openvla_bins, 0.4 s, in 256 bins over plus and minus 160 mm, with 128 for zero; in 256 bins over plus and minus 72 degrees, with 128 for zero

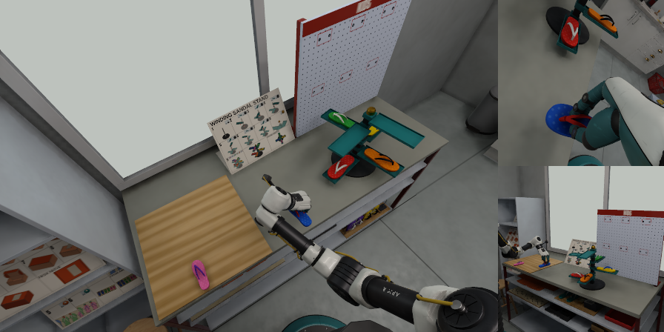R 192 167 972, 9 57 82, 90 -40 18, 13, tips 15 31 124, 25 52 126, 6 65 124, -10 43 56, -22 42 51. Base. Camera 1025, -12 -60 -79

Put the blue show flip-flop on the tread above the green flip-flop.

154 90 98 116 103 99 0 128 128 128 128 128 128 128 128 128 128 128 128 128 128 128 128 128 128
